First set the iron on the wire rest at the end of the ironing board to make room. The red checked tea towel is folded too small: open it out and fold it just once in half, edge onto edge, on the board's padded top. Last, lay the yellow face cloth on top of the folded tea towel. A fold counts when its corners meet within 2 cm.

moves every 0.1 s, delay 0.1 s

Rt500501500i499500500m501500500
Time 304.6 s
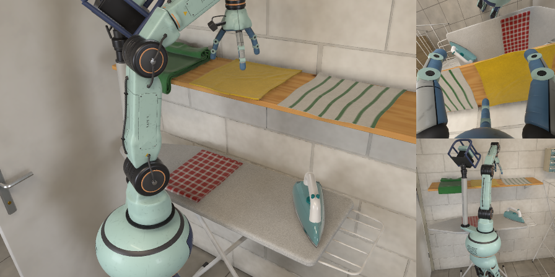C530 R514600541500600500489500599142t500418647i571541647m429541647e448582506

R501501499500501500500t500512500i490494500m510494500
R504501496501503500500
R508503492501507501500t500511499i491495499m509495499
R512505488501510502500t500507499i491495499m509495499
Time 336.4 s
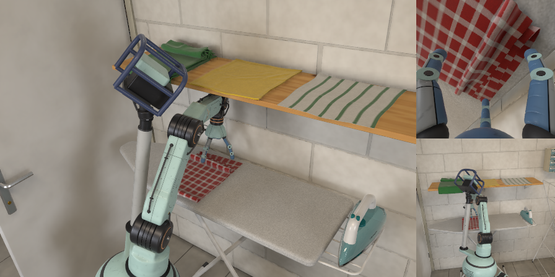C530 R489737615487598484560521577142t500418646i571541647m429541647e466664545

hold
hold
R500502498
R501505496
R501509494
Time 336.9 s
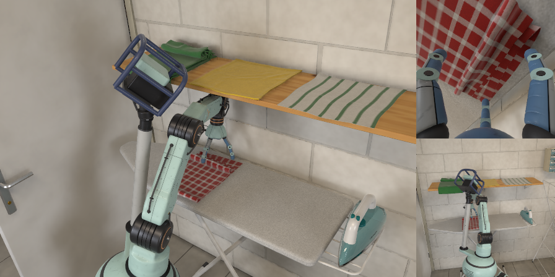C530 R489738615487598484560521577142t500418646i571541647m429541647e466664545

R501511494
R500512495
R500511497
R501508499
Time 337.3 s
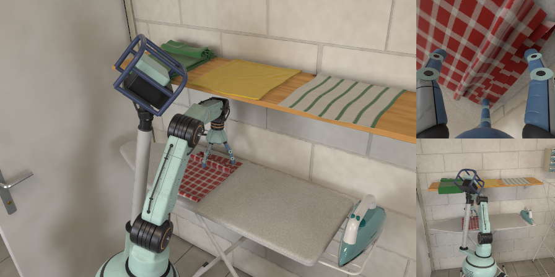C530 R489742613487598484560521577142t500418646i571541647m429541647e466663544

R501507499
R503507497499502501500
R506507494499505501500
R512506490499509502500i497500500m497500499
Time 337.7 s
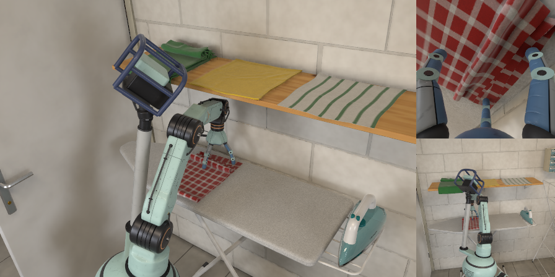C530 R490743612489598485562519576142t500418646i574541646m432542647e466662543

R517506485499513503500i496500501m495499499
R521506481499517503500i496500501m494498499
R522506478499518503500i497500501m492498498
R523506477499519503500m491498498
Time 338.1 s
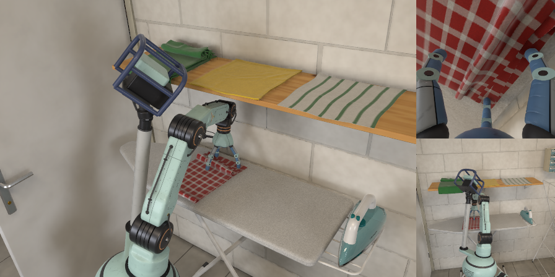C530 R497743606487598487576518563142t500418646i572541646m434542648e468661539

R523506477499519503500i497500501m491498498
R524506476500519503500m491498498
R524505476500519503500m493499498
R524505475500518503500i496501501
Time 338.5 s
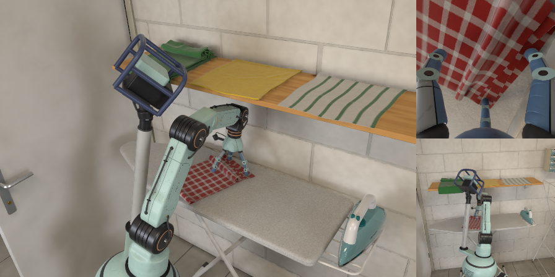C530 R507743596483598492589519541142t500418646i571541646m429539647e470659533

R525505475500518502500m494501497
R525505476500517502500m494503497
R525505476500517502500
R525505476500516502500i496502502m496505498
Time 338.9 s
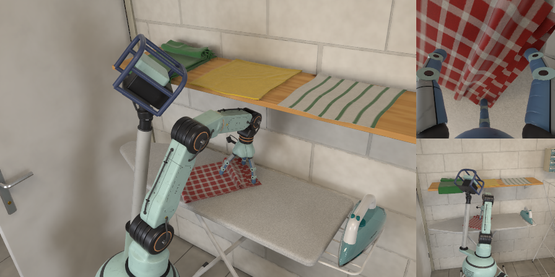C530 R517743586481598496597519517142t500418646i572540646m427537646e472658527

R525505476500515502500m497506498
R526505476500514502500i495502502m497507498
R526505476500514501500
R526505476500513501500m497508498
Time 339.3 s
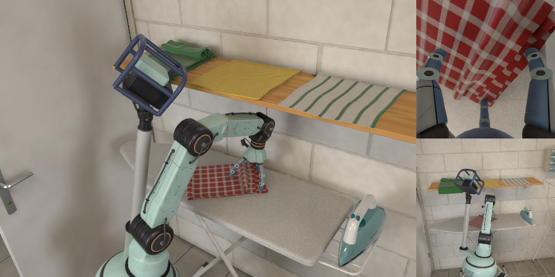C530 R527743577480598501598520496142t500418646i572540647m428537647e474659523

R525505476500512501500i494502501m498508498
R525505476500511501500
R525505475501511501500m499508498
R525505475501511502500i495503501
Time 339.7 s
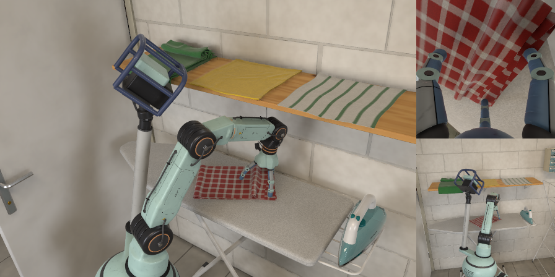C530 R537743567481598504596519480142t500418646i571540647m427539647e477659520

R525505475500510501500
R524506474500509501500i497503500m499508497
R523506474501509501500
R523505474501509501500
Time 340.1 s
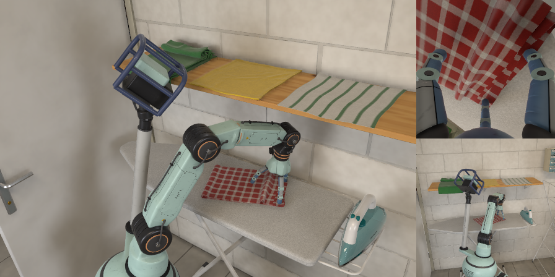C530 R547743556481598507592520466142t500418646i571540647m429540647e481661518

R523505473501509501500m498508498
R523505473501508501500
R522505473500508501500i497503501m499506499
R521505473500508501500
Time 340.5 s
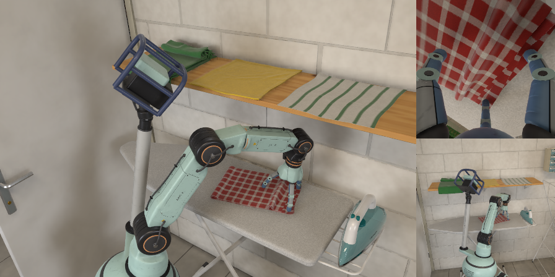C530 R556743545482598509587520454142t500418646i570541647m428542646e485663515

R521505472501507501500m500505499
R521505472501507501500
R520505471501507501500
R520505471501507501500i497503500m500504499
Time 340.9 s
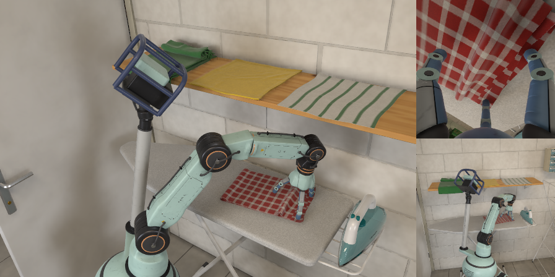C530 R564742533483598511581520445142t500418646i571541647m428542646e490667511

R519505471500507501500
R517505473500506500500m500504499
R515505476501505500500
R511505483501504501500
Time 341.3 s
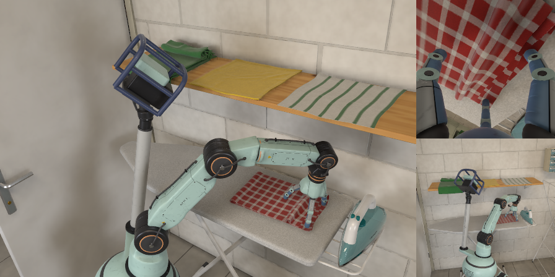C530 R572742522485598513576520438142t500418646i570542647m429541646e495670508

R508505489m500505499
R504505493i498503500
hold
hold
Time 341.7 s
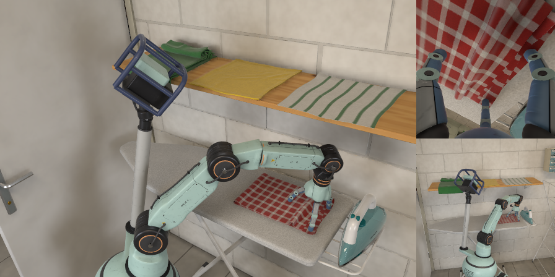C530 R574742518485598513574520436142t500418646i571541646m429541646e497672506

hold
R501502500
R501498502501501501500i498502501m500506500
R499492506m500505500
R497488511501501500500
R495489516i501498500m501496501
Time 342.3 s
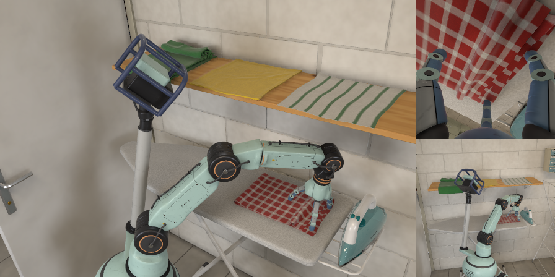C530 R574741519484598513573521435142t500418646i569544647m428546646e497672506

R494494519500502500500m500495500
R494501517500502500500i502498499m500495500
R496507512
R498511506501501500500
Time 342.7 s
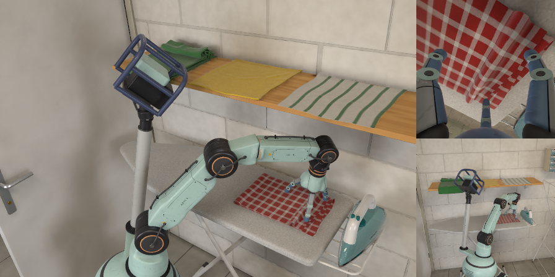C530 R572738527485598514572520434142t500418646i570542647m429542647e495670509

R500512502
R500509500
R500506499
R502506498
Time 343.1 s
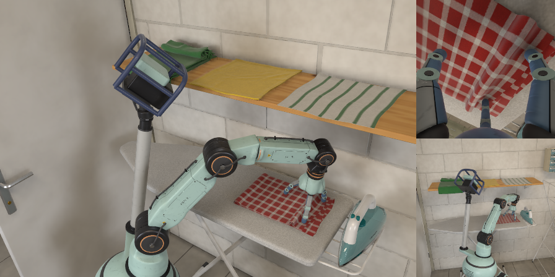C530 R571742528486598514571520433142t500418646i571541646m429541646e495670509

R504506497500499501500
R507506494
R511506491501499501500i500502500m501504500
R515506489501498501500i499505500
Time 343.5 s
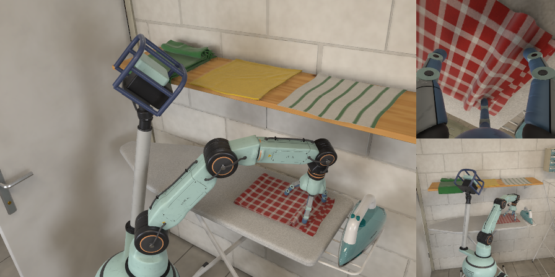C530 R572742527486598514572520434142t500418646i571537647m428537646e496671509

R517506488i499506500m502507500
R518506488500498501500i498507500m502508500
R518506489500497501500i498508500m503509500
R517507494500496501500i498509499m503509500
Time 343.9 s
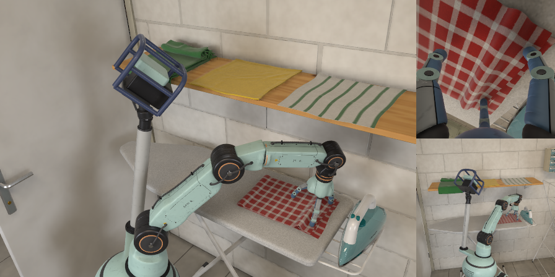C530 R579742523486598513574520436142t500418646i572537647m427537647e502677508

R516507498500495501500i498509499m504509500
R515507501500495502500i499510498
R513508503500495502500i501510498m506506501
R510509503i502510497m506503501
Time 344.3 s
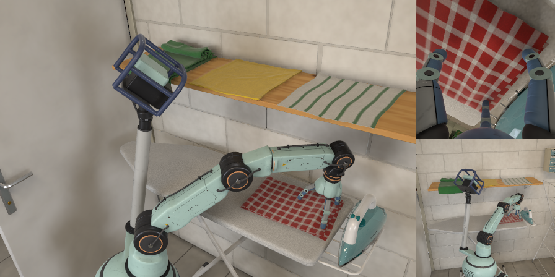C530 R585742521485598512578520441142t500418646i568538648m426544646e508686508

R506509503500498502500i504510496m507501501
R504509502i505509496
Rm507499502
Ri506507497m508498503
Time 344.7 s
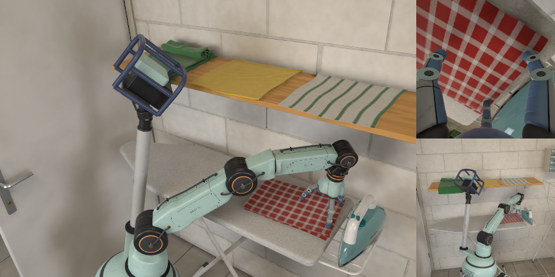C530 R587742522485598512580519443142t500418646i568542647m427545645e511690508

Rm508497503
Ri504505498m508496504
Ri503504498m509496504
Ri503503498m509495504
Ri503502498m509495504
R500506502m509494504
R499503503i502501498m510494504
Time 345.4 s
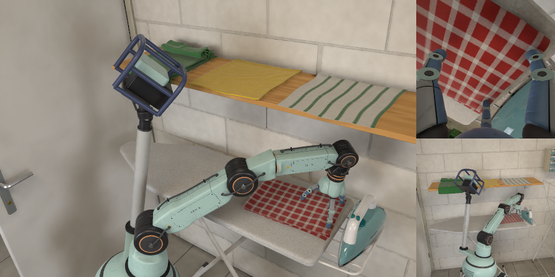C530 R588742522485598511580519443142t500418646i572544646m427544645e511691508

R499498505501499502500i502501499m510493504
R499492506501498501500i501499500m508494504
R500489507501496499500t500511500i489492502m509493500
R503488509502494496500t500512500i487490502
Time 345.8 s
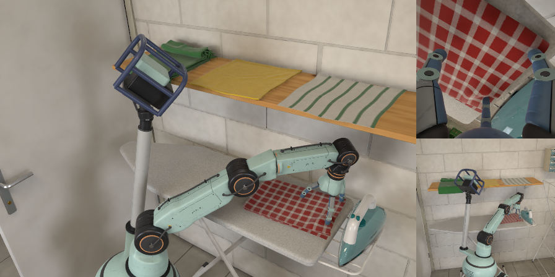C530 R587741524484598511581520445142t500418646i574545645m435539649e512692509

R507490511502491493500t500511500i488491501
R511494512502489490500t500507500i490493500m506496498
R513497513503488489500t500506500i490494500m508495499
R514498513503488489500t500505500i490494500m509495499
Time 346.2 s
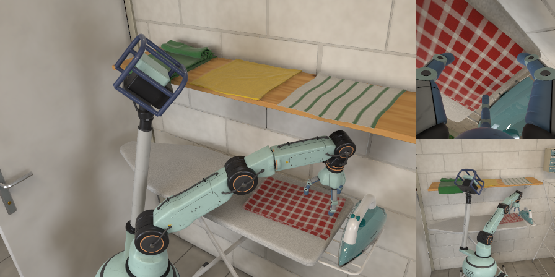C530 R591736528493599512589512456120t500431647i559534647m442533647e510690511

R515499513503488488500t500506500i490494500m510494500
R514499514503488488500t500507500i490494500m510494500
R514498514503489489500t500508500i490494500m511494500
R514499514503491491500t500508500i490494500m510494500
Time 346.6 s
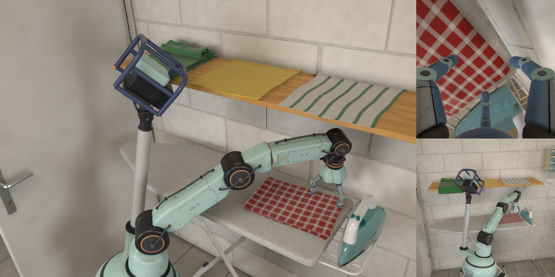C530 R597736534507598516596497474097t500439647i547527647m454526647e508686512

R513501514502493493500t500509500i490494500m509495500
R512502513501496496500t500509500i496498500m504498500
R509502511501499498500t500509500i496498500m504498500
R506502508t500511500i497499500m502499500
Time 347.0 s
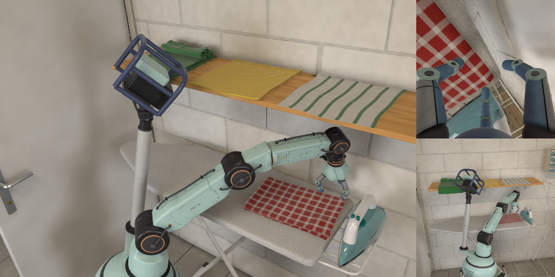C530 R604736540515597520598488484073t500450647i537521647m464521647e509689514

R503500505t500506499i489494498m511494498
Rt500503500i498499500m501499500
Rt500508499i491494498m509495498
Rt500502500i504502501m496502501
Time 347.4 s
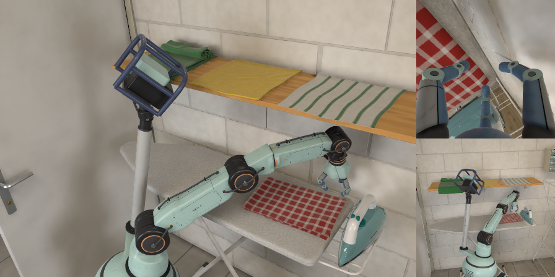C530 R605736543516597520598487484058t500459646i530518646m470517646e511693515

hold
hold
R501502500500499500500
R501505500
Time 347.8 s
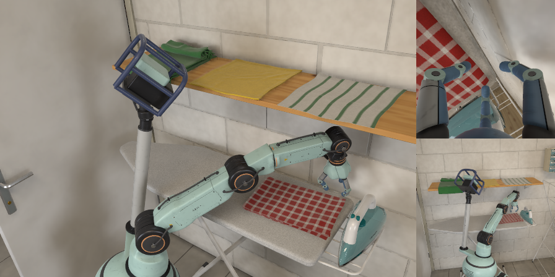C530 R605736542516597521598487484060t500461646i533519647m468519647e511692515

R501509500
R501511500
R502513500500499499500
R502513500
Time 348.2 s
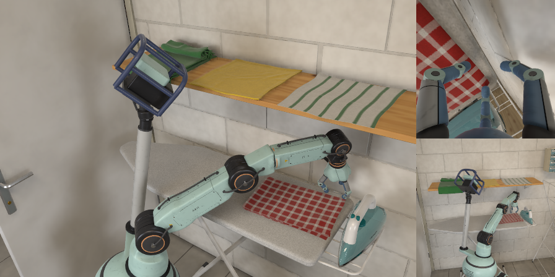C530 R606740542516597521598487485062t500461646i534519647m467519647e511692515

R501510500
R500508500
R500508501
R501509501m498500501
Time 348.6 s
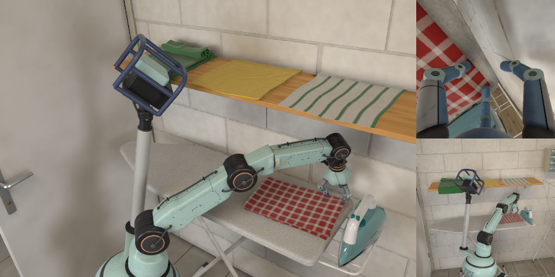C530 R606743542517596521598486486061t500461646i534519647m468520646e510691515

Rt500499501
R502509500500499501500
Rm497499501
hold
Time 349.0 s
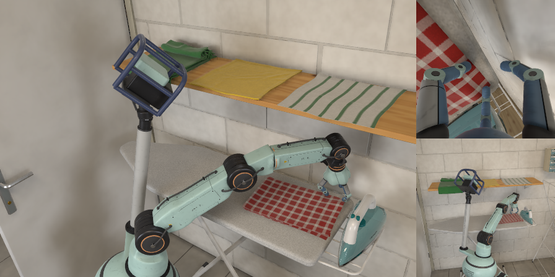C530 R606743542516597520598486486061t500462646i534519647m467520646e511691515

Rt500498501
R501508501m496499501
R502506501
R502505501t500499501i499500500m498499501
R501504501t500511498i485492496m513491497
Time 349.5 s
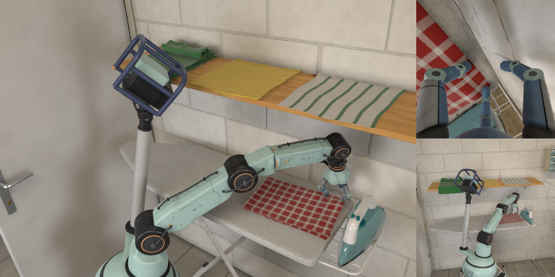C530 R606743542516597520598487486061t500462646i534519647m467520646e511692515

Rt500523493i472484488m526484489
Rt500530488i465480481m534479482
R501502500t500520493i479488490m522487490
Rt500482506i521512509m480512509
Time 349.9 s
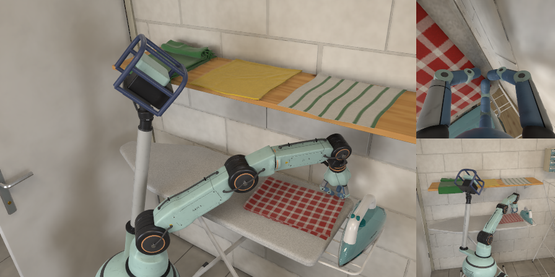C530 R606744543516597521598487486003t500486638i506503635m493503635e511692515

hold
hold
Rt500489502
Rt500492501m491506502
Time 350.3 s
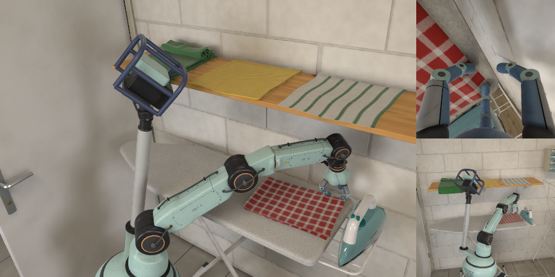C530 R606743543516597521598487486047t500469645i529517646m475515645e511692515

Rt500492500m491505502
R500500500m490505502
Rt500493500
Rm491505501
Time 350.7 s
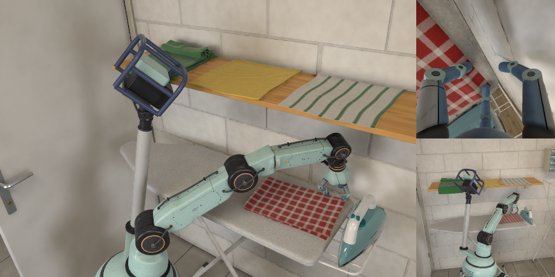C530 R606743543516597521598487486056t500462645i531518646m470517646e511692515

Rt500498500m492504501
Rt500500501
Rt500502501
Rt500503501m494503502
R501503499t500503501m494502502
R501504499
R501505499
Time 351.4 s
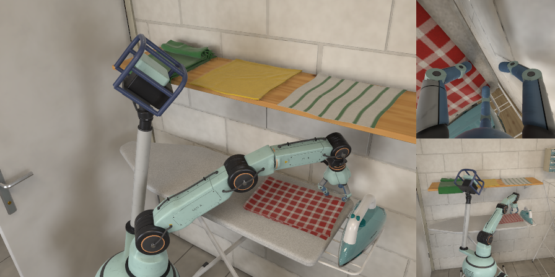C530 R606743543516597521598487486058t500463647i531518646m468519646e511692515

Rt500502500
Rm495501502
hold
Rt500502500
Rm494500501
R501505500500500500500
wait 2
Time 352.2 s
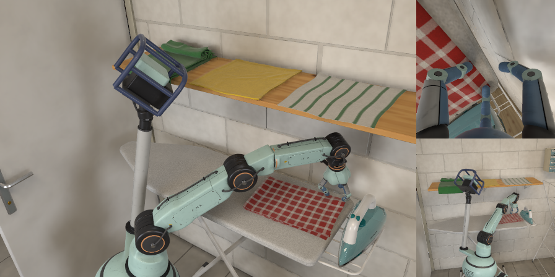C530 R606743543516597520598486486057t500464647i531518646m468519647e511691515

hold
Rm495499501
hold
Rt500501500
hold
hold
Rm495498501
hold
hold
Rt500500499
hold
Rm495498501
Rm495498501
hold
Rm495498501
Rt500501501
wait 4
Rm495497501
hold
